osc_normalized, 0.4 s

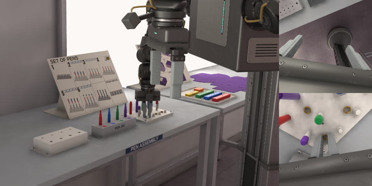R 143 -575 886, 0 0 -100, -99 11 0, 12. L 435 414 1271, 0 0 -100, 0 -100 0, 110. Base. Camera 730 1197 1465, -29 -93 -25, -96 29 3

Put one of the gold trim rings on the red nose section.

[0.052, 0.031, 0.376, 0.000, 0.000, 0.000, 1.00, 0.000, 0.000, 0.000, 0.000, 0.000, 0.000, -1.00, 0.000, 0.000, 0.000]
